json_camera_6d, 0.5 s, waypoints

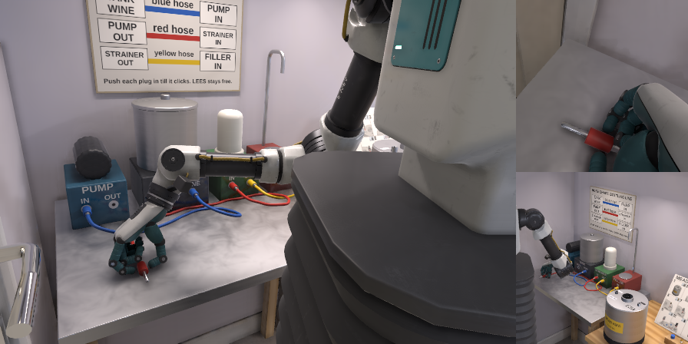R -231 201 664, 13 99 9, -87 16 -47, 13, tips 17 27 106, 17 66 107, 6 43 74, -10 40 66, -21 39 60. Base. Camera 433, 6 -93 -35
{"arm": {"position": [-0.231, 0.201, 0.664], "rotation": [0.475, 0.019, -0.880, -0.870, 0.161, -0.467], "gripper": 0.013, "thumb": [0.017, 0.027, 0.106], "index": [0.017, 0.066, 0.107], "middle": [0.006, 0.043, 0.074], "ring": [-0.010, 0.040, 0.066], "little": [-0.021, 0.039, 0.060]}, "base": [0.000, 0.000, 0.000]}

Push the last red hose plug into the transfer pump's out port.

{"arm": {"position": [-0.231, 0.201, 0.666], "rotation": [0.475, 0.019, -0.880, -0.870, 0.161, -0.467], "gripper": 0.004, "thumb": [0.017, 0.032, 0.106], "index": [0.018, 0.057, 0.108], "middle": [0.006, 0.043, 0.074], "ring": [-0.010, 0.040, 0.066], "little": [-0.022, 0.040, 0.059]}, "base": [0.000, 0.000, 0.000]}
